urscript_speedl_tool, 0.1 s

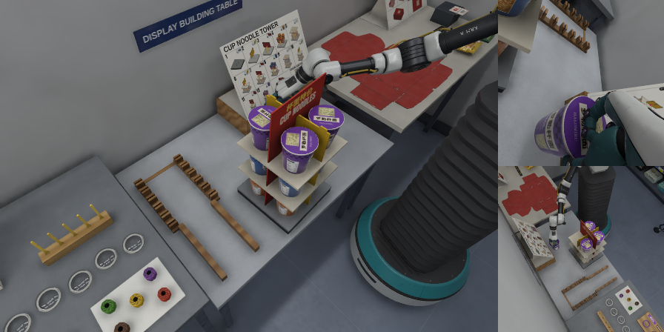R 136 824 915, -6 98 17, -95 0 -31, 45, tips 18 16 125, 19 35 73, 3 117 123, -10 40 66, -21 39 59. Base. Camera 975, 0 80 60, 100 0 0

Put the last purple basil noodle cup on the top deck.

speedl(in_tool([0.024, 0.044, -0.160, -0.06, 0.01, -0.66]), a=5)
rq_move(176)
set_thumb([0.000, 0.000, 0.000])
set_index([0.000, 0.000, 0.000])
set_middle([0.000, 0.000, 0.000])
set_ring([0.000, 0.000, 0.000])
set_little([0.000, 0.000, 0.000])
set_base([0.000, 0.000, 0.00])
